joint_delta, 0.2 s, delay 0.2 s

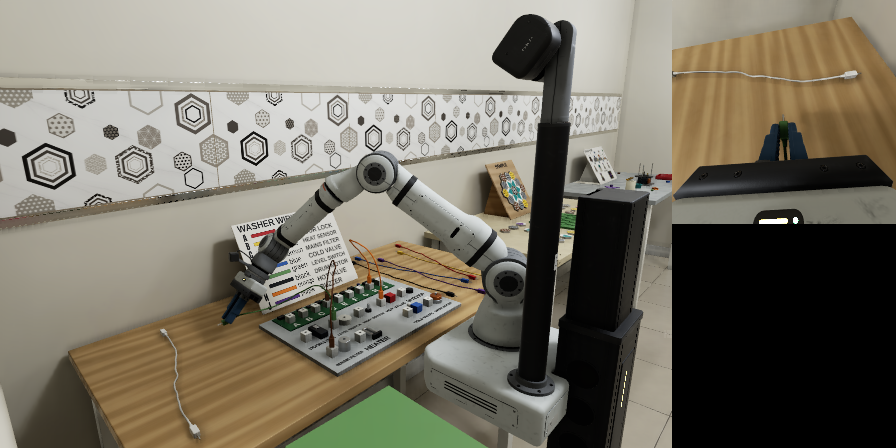R joints -31 46 86 63 37 80, 606 466 893, 8 67 -74, 99 -12 0, 12. Torso joints 455. Base. Camera -384 958 1415, 72 -65 -25, -68 -73 -3

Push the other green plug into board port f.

R511375544170523880488 B500500500
